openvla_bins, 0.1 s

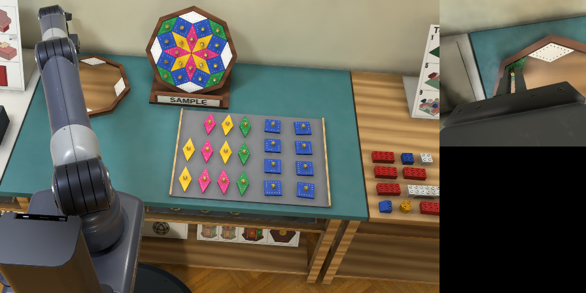R -514 -284 1792, -6 45 89, 99 -7 10, 11. Base. Camera 1296, 4 -61 -79

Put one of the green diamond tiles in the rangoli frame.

128 128 128 128 128 128 1 128 128 128
